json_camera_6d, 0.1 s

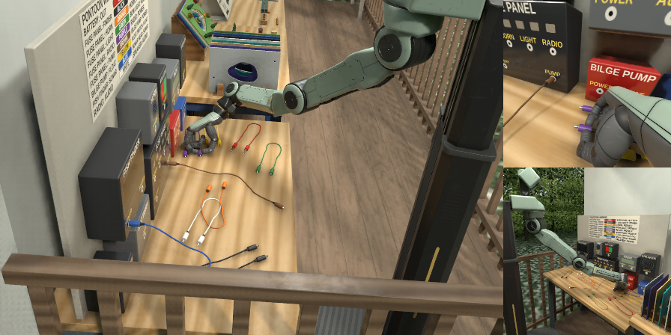R -190 -45 1831, -6 100 7, -100 -5 -2, 1, tips 23 39 128, 25 67 130, 8 51 86, -13 49 76. Base. Camera 964, 6 -84 -54
{"arm": {"position": [-0.190, -0.045, 1.831], "rotation": [0.017, 0.076, -0.997, -0.998, -0.055, -0.021], "gripper": 0.001, "thumb": [0.023, 0.039, 0.128], "index": [0.025, 0.067, 0.130], "middle": [0.008, 0.051, 0.086], "ring": [-0.013, 0.049, 0.076]}, "base": [0.000, 0.000, 0.000]}

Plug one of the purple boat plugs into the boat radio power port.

{"arm": {"position": [-0.191, -0.044, 1.831], "rotation": [0.018, 0.075, -0.997, -0.998, -0.055, -0.022], "gripper": 0.000, "thumb": [0.023, 0.046, 0.126], "index": [0.026, 0.062, 0.128], "middle": [0.008, 0.051, 0.082], "ring": [-0.013, 0.049, 0.074]}, "base": [0.000, 0.000, 0.000]}
